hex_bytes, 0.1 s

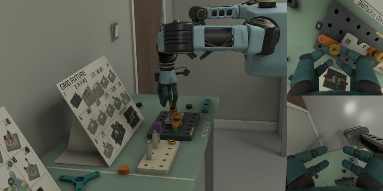R 240 446 1933, 0 100 0, 87 0 -49, 30, tips 19 -23 109, 19 23 109, -19 23 109, -19 -22 109. L 70 513 1522, 0 100 0, 24 0 -97, 24, tips 19 19 131, 19 -21 132, -19 -13 129, -19 10 129. Base. Camera 596, -1 30 95, 100 5 0

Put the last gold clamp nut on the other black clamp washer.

800800800800800800BBC8008008008008008008008008008008008007FF81C7B57FE801696BA18008208028007E28018007E0805800820804800800800
